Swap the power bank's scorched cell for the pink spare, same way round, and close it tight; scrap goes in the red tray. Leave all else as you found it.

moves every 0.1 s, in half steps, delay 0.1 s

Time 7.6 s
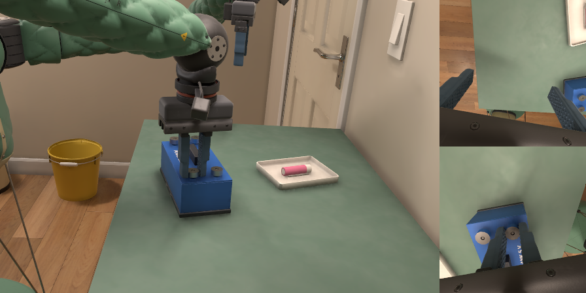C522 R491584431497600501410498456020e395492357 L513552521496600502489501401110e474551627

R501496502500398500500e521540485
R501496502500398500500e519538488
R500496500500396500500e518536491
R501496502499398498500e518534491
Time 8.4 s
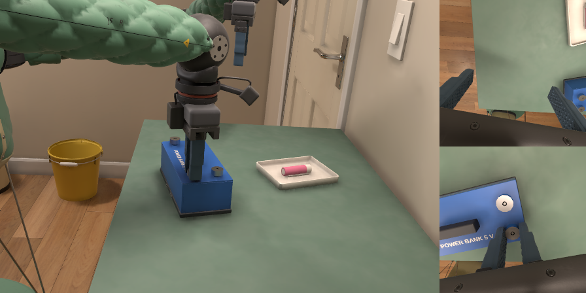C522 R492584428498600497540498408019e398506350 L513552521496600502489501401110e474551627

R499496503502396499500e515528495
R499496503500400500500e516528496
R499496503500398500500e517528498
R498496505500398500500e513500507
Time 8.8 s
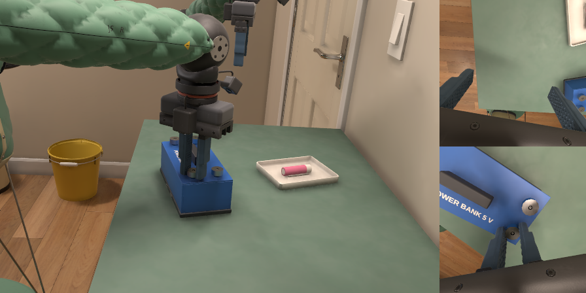C522 R494584427500600497593499462019e398511347 L513552521496600502489501401110e474551627

R497496504500398500500e512492510
R497496504500400500500e514508502
R497498504500398500500e513502504
R497496504500398500500e512492510
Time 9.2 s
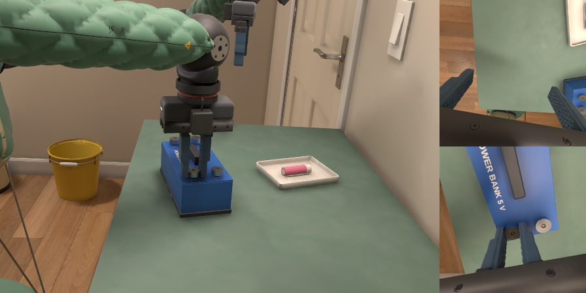C522 R496584428502600498593499537019e399512347 L513552521496600502489501401110e474551627

R497496504500400500500
R497496504500396500500
R497496504500396500500e513508504
R497496504500396500500e512496510
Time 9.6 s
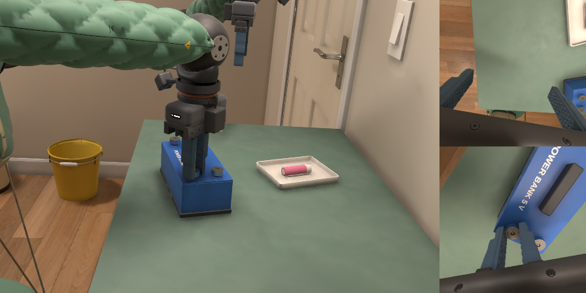C522 R496583430503600500533499594019e399512347 L513552521496600502489501401110e474551627

R497496504500400500500e513500507
R497496504500420500500e513490512
R497496504500444500500e511486512
R496496504500468500500e512494510
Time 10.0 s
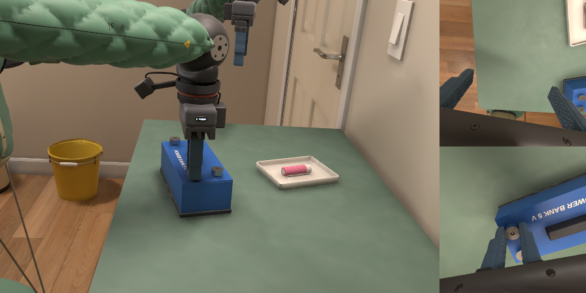C522 R495583432502600502478499597019e398510348 L513552521496600502489501401110e474550627

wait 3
R497494504
hold
R497492504
R497490504
hold
hold
R496492502500500500515
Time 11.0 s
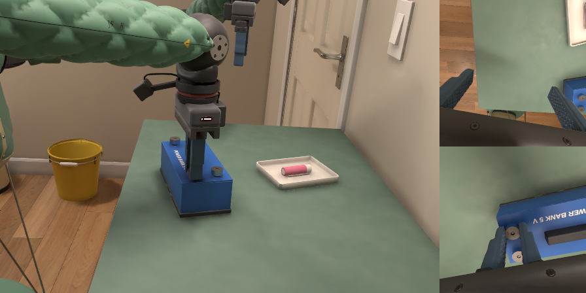C522 R495583432502600502469499595019e398509349 L513552521496600502489501401110e474551628

R496494502500500500509
hold
R498502501501506502500
R500502500501524502500
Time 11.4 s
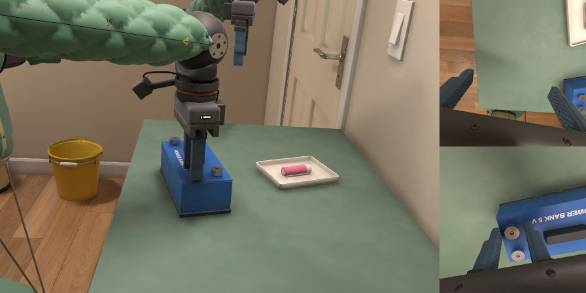C522 R495583432502600502469499595028e398509349 L513552521496600502489501401110e474551627

R498498501500546500500
R499496503499574498500
R497496504499596498500e510482515
R497494504500604500500
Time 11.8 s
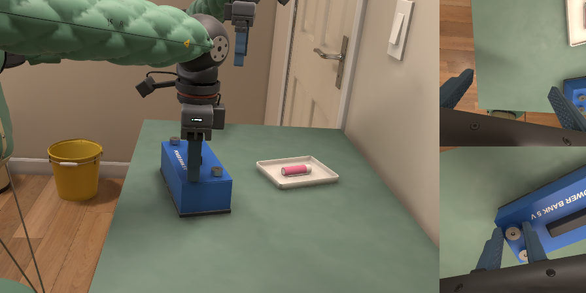C522 R495584431503600501511498599028e397505350 L513552521496600502489501401110e474551627

R499496503500606500500
R500496500500608500500
R498498501500606500500
R498496501500608500500e512474523
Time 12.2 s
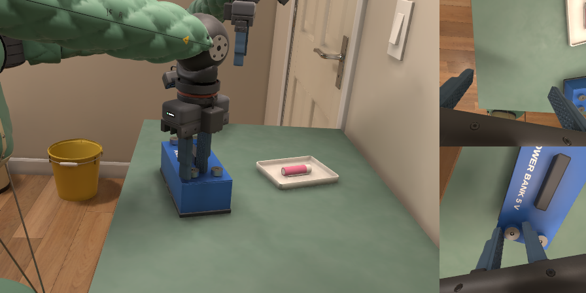C522 R496584429503600500572498569028e397500353 L513552521496600502489501401110e474551627

R497496504500606500500e513474525
R499496503500604500500e512470528
R499496503498606501500e512466532
R497496504498608501500
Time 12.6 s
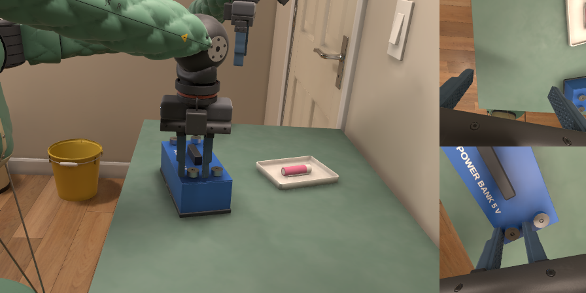C522 R495584428502600498600498496028e396492357 L513552521496600502489501401110e474551627

R497496504500608500500
R498496501500604500500
R498496501500606500500
R497496504500606500500
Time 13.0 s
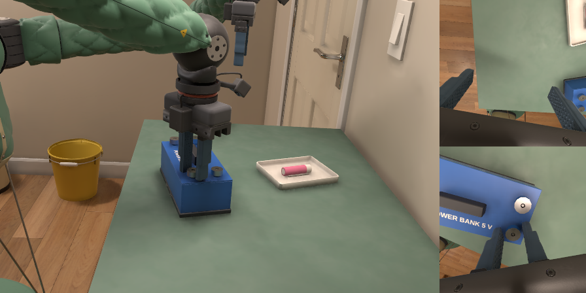C522 R493584428499600497567499425028e395483364 L513552521496600502489501401110e474551627

R497496504500606500500
R498496501500602500500
R498496501500600500500e516474537
R498494501500598500500e517492521
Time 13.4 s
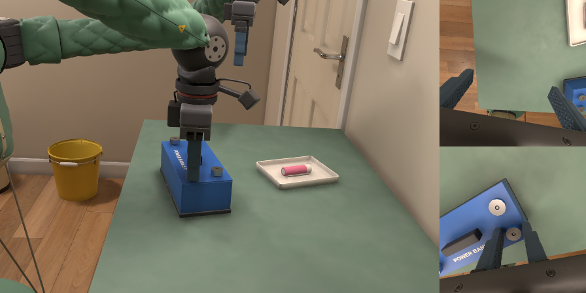C522 R492584429497600499495499400028e394473373 L513552521496600502489501401110e474551627

R498496501498598501500e520504508
R498498501498598501500e519494520 L498498501
R496498502500604500500e516490523
R497496504499604498500e515500512
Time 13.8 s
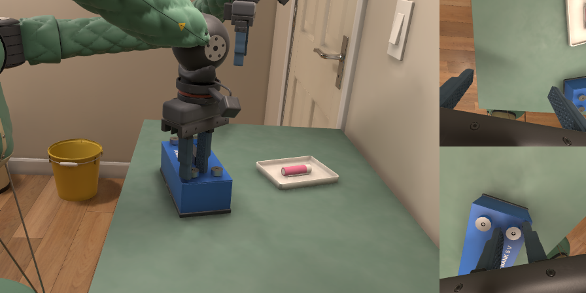C522 R491584430497600501428498430028e394470376 L513552521496600502489501401110e474551627

R497494504499606498500e518506504
R498496501500606500500e517508503
R498496501500606500500e519510502
R498498501500594500500e519518493
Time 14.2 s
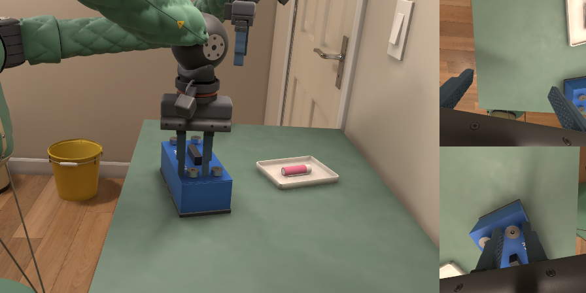C522 R492583432498600502400498501028e393469377 L513552521496600501489501401110e474551627

R498496501500572500500e518526482
R498498501500544500500e518528482
R498498501500518500500e519518493
Re518510500
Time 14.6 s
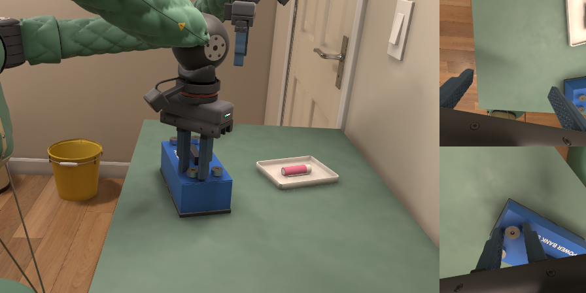C522 R493583432499600503415498553028e394472374 L513552521496600502489501401110e474551627

R497496504499500498480
hold
R498496501500500500500
hold
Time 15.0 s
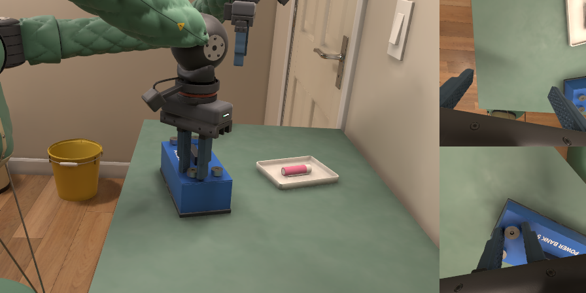C522 R493583432500600503416499554020e394472374 L513552521496600502489501401110e474551627

hold
hold
R498498501500478500500e520544470
R499498503500450500500e522584433
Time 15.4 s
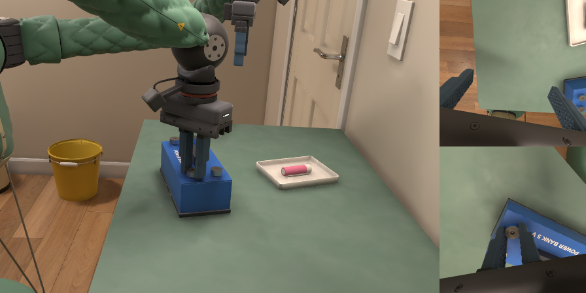C522 R493583432500600503415498553018e394474371 L513552521496600501489501401110e474551627

R498498501500422500500e524596427
R498496501502404499500e521576449
R499496503502394499500e520560465
R501496502500394500500e521550476
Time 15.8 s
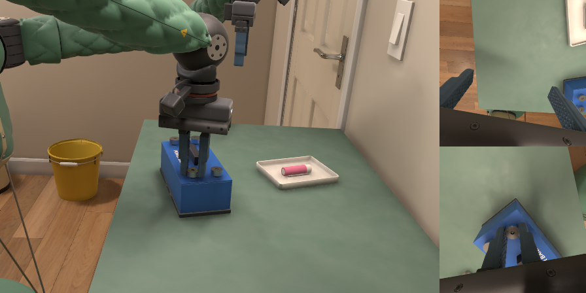C522 R492583432498600502400498504018e395487360 L513552521496600502489501401110e474551627

R501496502500392500500e521546480
R499496503500394500500e520544481
R499496503500396500500
R499496503500400500500
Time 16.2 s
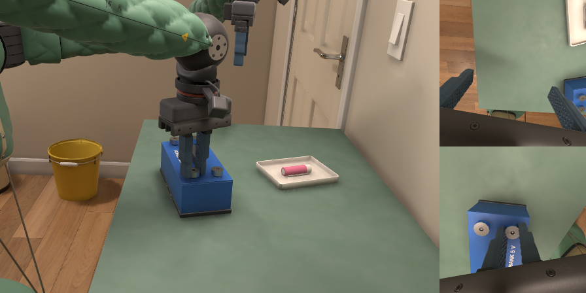C522 R491583430497600500427498431018e396496354 L513552521496600502489501401110e474551627

R499496503500398500500e516520496
R499496503500394500500
R499496503500394500500
R502496504500394500500e518536491
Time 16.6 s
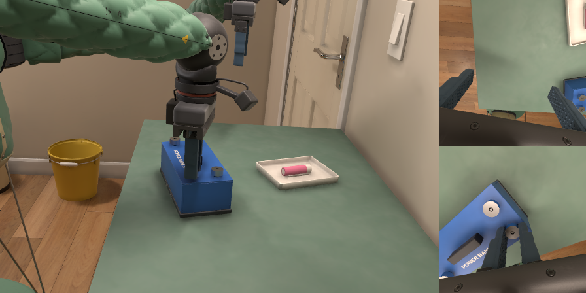C522 R491583428498600498506498400018e397502351 L513552521496600502489501401110e474551627

R500496504500392500500e518538491
R500494504502392499500e517534494
R500494504502394499500e517530494
R498494505500392500500e518530495
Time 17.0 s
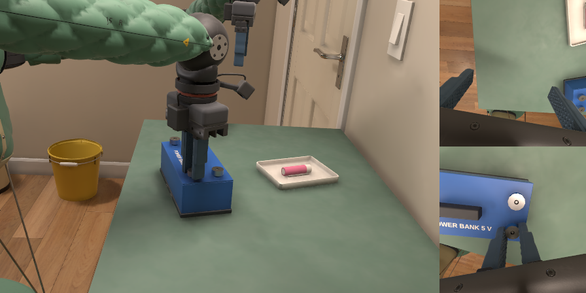C522 R493583427499600497569498428018e398507349 L513552521496600502489501401110e474551627

R498494505500390500500e518530495
R498494505500392500500e518528495
R498494505500392500500e517526498
R496494506501392502500e517524498
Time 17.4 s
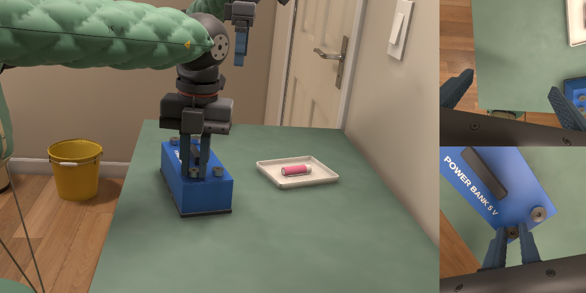C522 R495583428502600497600498500018e399513347 L513552521496600502489501401110e474551628

R496494506501392502500e517526498
R496494506502390499500e517524498
R498494505502392499500e515524499
R496494504501392502500e516524501
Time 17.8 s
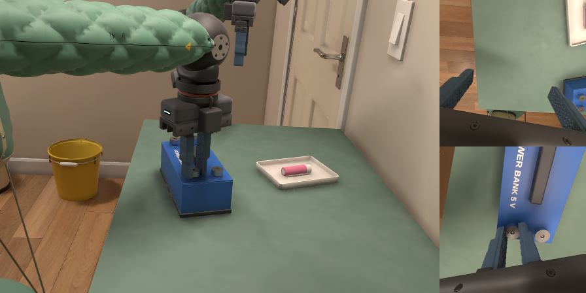C522 R496583429503600499570498572018e400517345 L513552521496600502489501401110e474551628

R496494504501396502500e513502507
R497494504500396500500e510488511
R497494504500410500500e509480513
R497494504500432500500e506470517
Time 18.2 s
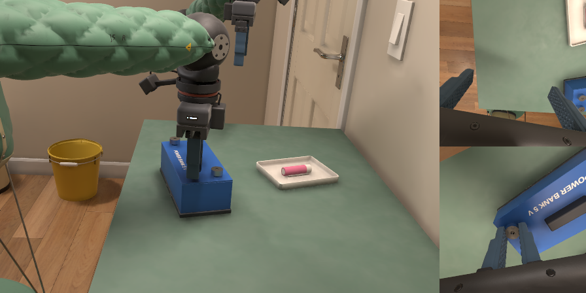C522 R496583431503600502498498600018e400518345 L513552521496600502489501401110e474551628

R497494504500460500500e508472516
R497494504500484500500e510488511
hold
hold
